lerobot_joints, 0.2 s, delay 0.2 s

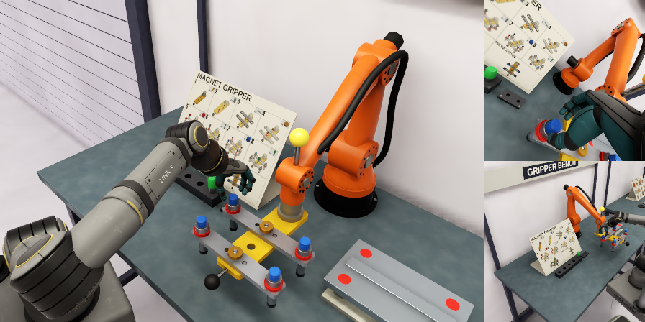R joints -88 -58 -67 121 -76 62 44, 458 -46 204, 0 0 -100, 100 -3 0, 36, tips 13 15 105, 18 64 105, 3 63 105. Torso joints 556. Base. Camera 105 -602 782, 45 67 -60, 83 -55 1
{"j1.pos": -88.0, "j2.pos": -58.2, "j3.pos": -67.1, "j4.pos": 121.0, "j5.pos": -76.3, "j6.pos": 62.0, "j7.pos": 43.6, "grip.pos": 44, "thumb_x.pos": 13.0, "thumb_y.pos": 15.2, "thumb_z.pos": 104.7, "index_x.pos": 17.6, "index_y.pos": 63.6, "index_z.pos": 104.9, "middle_x.pos": 3.2, "middle_y.pos": 63.3, "middle_z.pos": 105.2, "t1.pos": 556.0, "forward.pos": 0.0, "left.pos": 0.0, "turn_left.pos": 0.0}

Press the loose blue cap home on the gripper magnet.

{"j1.pos": -84.1, "j2.pos": -59.7, "j3.pos": -64.9, "j4.pos": 115.6, "j5.pos": -73.7, "j6.pos": 66.4, "j7.pos": 37.4, "grip.pos": 44, "thumb_x.pos": 13.1, "thumb_y.pos": 15.3, "thumb_z.pos": 104.7, "index_x.pos": 17.5, "index_y.pos": 63.7, "index_z.pos": 104.9, "middle_x.pos": 3.3, "middle_y.pos": 63.4, "middle_z.pos": 105.2, "t1.pos": 555.3, "forward.pos": 0.2, "left.pos": -0.2, "turn_left.pos": 0.0}
